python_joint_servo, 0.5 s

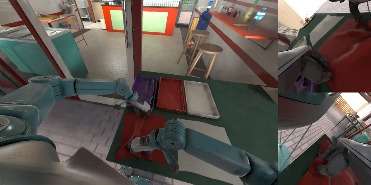R joints 61 13 -88 110 65 -61 -19, 258 92 14, 0 0 -100, -36 93 0, 24, tips 16 32 122, 21 68 124, 4 73 124. L joints 61 55 -75 108 83 -48 -30, 430 169 15, 0 0 -100, -28 96 0, 17, tips 15 -31 124, 21 -63 125, 4 -63 125. Torso joints 299. Base. Head 28 46. Camera 142 38 536, 61 33 -72, 47 -88 0
right.servo_j([1.060, 0.222, -1.537, 1.916, 1.135, -1.056, -0.331])
right.gripper.move(0.024)
right.move_thumb(0.016, 0.032, 0.122)
right.move_index(0.021, 0.068, 0.124)
right.move_middle(0.004, 0.073, 0.124)
left.servo_j([1.057, 0.964, -1.317, 1.882, 1.451, -0.829, -0.526])
left.gripper.move(0.017)
left.move_thumb(0.015, -0.031, 0.124)
left.move_index(0.021, -0.063, 0.125)
left.move_middle(0.004, -0.063, 0.125)
torso.move(0.299)
base.move(0.000, 0.000, 0.000)
head.move(0.489, 0.804)

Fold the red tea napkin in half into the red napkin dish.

right.servo_j([1.062, 0.235, -1.535, 1.921, 1.142, -1.056, -0.339])
right.gripper.move(0.032)
right.move_thumb(0.015, 0.022, 0.125)
right.move_index(0.021, 0.069, 0.125)
right.move_middle(0.004, 0.068, 0.125)
left.servo_j([1.056, 0.962, -1.320, 1.878, 1.449, -0.830, -0.528])
left.gripper.move(0.018)
left.move_thumb(0.014, -0.030, 0.124)
left.move_index(0.021, -0.063, 0.126)
left.move_middle(0.005, -0.064, 0.126)
